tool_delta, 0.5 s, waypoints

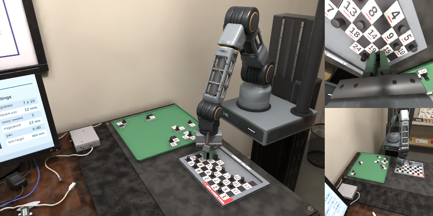R 151 629 838, 0 100 0, -100 0 4, 11. Base. Camera 1441, -2 45 89, 100 4 0

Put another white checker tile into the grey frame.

R500500497500500500515 B500500500
